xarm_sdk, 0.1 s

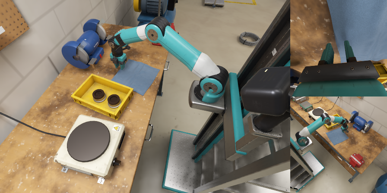R 790 -266 922, 0 0 -100, -98 19 0, 32. Camera 416 463 1644, 16 -58 -80, -97 -25 -1
arm.set_servo_cartesian([790.4, -266.5, 922.5, 179.8, 0.1, -100.8])
arm.set_gripper_position(293)

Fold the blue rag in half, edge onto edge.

arm.set_servo_cartesian([793.4, -266.5, 899.1, 179.8, -0.3, -101.6])
